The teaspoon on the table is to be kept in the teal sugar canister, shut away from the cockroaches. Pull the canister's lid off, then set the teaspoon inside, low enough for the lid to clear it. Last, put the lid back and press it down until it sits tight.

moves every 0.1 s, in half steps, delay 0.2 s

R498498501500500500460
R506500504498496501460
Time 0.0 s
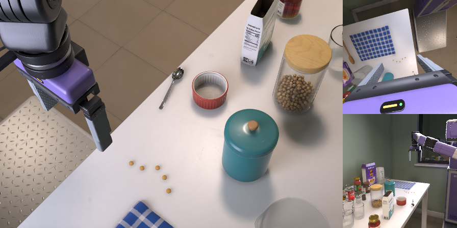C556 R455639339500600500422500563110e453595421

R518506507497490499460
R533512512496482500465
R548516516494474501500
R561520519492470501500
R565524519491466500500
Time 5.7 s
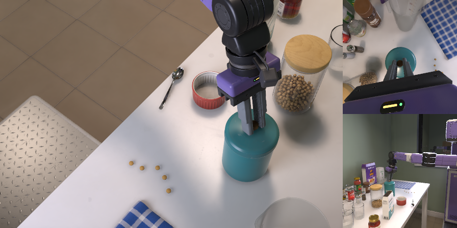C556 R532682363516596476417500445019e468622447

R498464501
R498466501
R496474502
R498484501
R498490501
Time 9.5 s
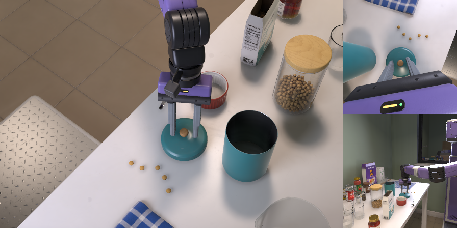C556 R496709377497596471401500512040e469639476

R486470543532508493500
R485488550534510492500
R484496548535510491500
R485498550537510490500
R485498550537510490500
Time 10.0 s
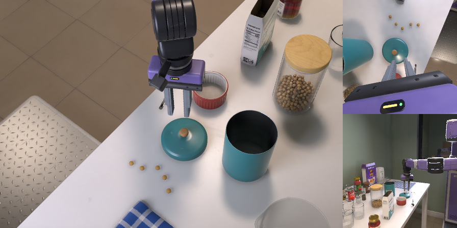C556 R493703390504600502402503521025e470626471

R485498550535510491500
R484498548535510491500
R486498548535508491500
R486500548537508490500
R487502545537510490500
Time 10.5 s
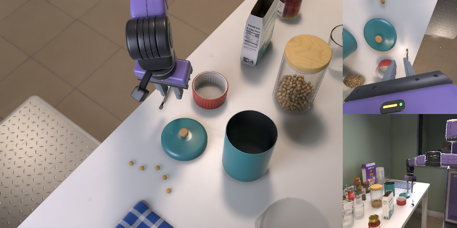C556 R489703403514593534405503530025e470619463

R486508539534510492500e495492454
R488514533530508493500e493488455
R493514525524506494500e494494461
R496510515515504495500
R497504508
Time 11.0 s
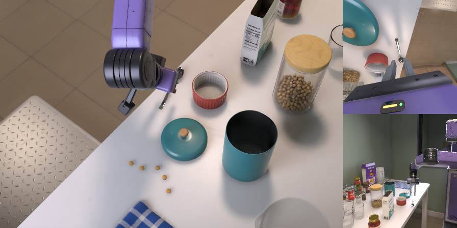C556 R487707412523580556407500538025e469617452

R497500503502500499500
hold
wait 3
R498500501
hold
hold
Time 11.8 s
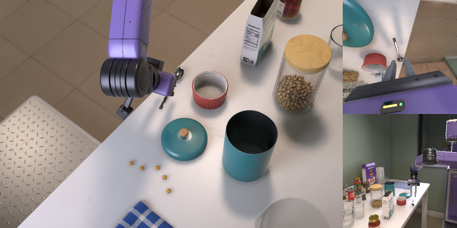C556 R486708413524578558408500539025e469617450

hold
R500514500
R503530501500502500500
R503536501
R501534502500502500500
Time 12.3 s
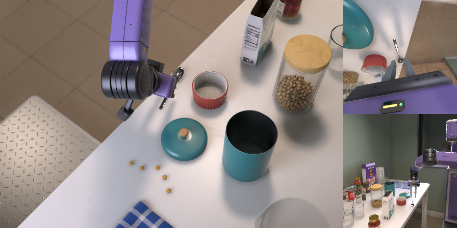C556 R487712413525578558408500539025e469620450

R499532503
R498524501
R498514501
hold
hold
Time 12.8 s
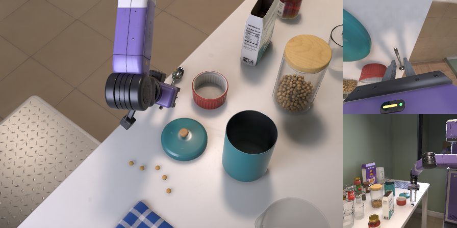C556 R487720414525578558408500540025e469625448

R499496498500500500475
hold
hold
hold
hold
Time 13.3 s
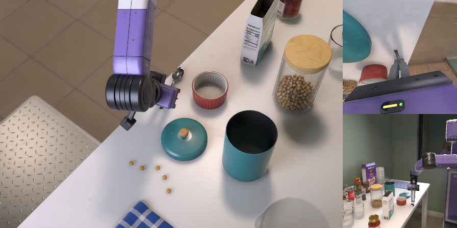C556 R487719413525578558408500540006e469625448

hold
R500478500495496498500
R502454495488490499500
R507434486482484499500
R515422478479480498500
R522420471475478498500
